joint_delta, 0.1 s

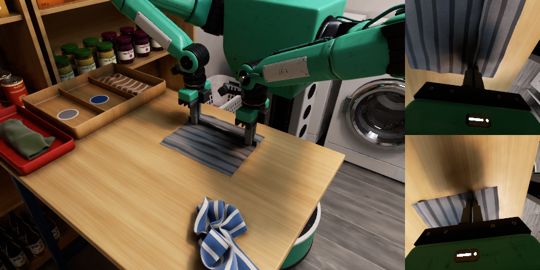R joints 117 26 -123 135 -86 59 6, 363 -93 19, 0 0 -100, -99 -10 0, 4. L joints 114 29 -120 140 90 -63 20, 341 106 20, 0 0 -100, -100 -10 0, 3. Torso joints 553. Base. Camera 968 486 551, -60 -55 -58, -67 74 -1

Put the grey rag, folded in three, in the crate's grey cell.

R517511517496534515475496 L520513519499535490483503 B500500500
